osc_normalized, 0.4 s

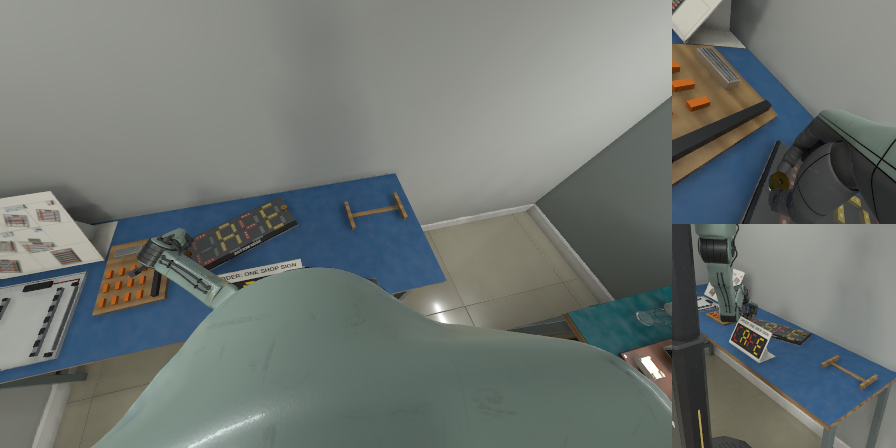R 589 455 50, 1 1 -100, 97 26 1, 9, tips 18 37 148, 22 75 149, 8 54 76, -13 52 67. Base. Camera 96 -17 863, 50 -14 -86, -26 -96 0

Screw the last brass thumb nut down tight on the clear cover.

[0.000, -0.002, -0.001, -0.005, 0.002, -0.085, 1.00, 0.000, 0.000, 0.000, 0.000, 0.000, 0.000, 0.000, 0.000, 0.000, 0.000, 0.000, 0.000, 0.000, 0.000, 0.000]
